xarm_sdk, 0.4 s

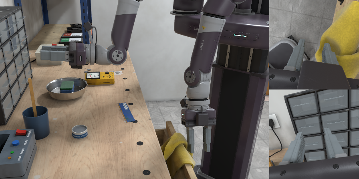R 621 -371 1080, 76 -65 9, -65 -76 0, 43. L 424 84 813, 24 24 -94, 71 -71 0, 39. Camera 1122 378 1343, -72 -56 -41, -62 79 0
right.set_servo_cartesian([621.0, -370.8, 1079.7, -1.5, -85.1, 140.9])
right.set_gripper_position(388)
left.set_servo_cartesian([423.8, 84.0, 812.7, -179.9, -20.0, 44.8])
left.set_gripper_position(355)

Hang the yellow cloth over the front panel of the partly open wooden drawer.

right.set_servo_cartesian([621.0, -370.9, 1079.7, -1.6, -85.1, 140.9])
left.set_servo_cartesian([420.8, 88.7, 837.5, -179.9, -20.0, 44.9])
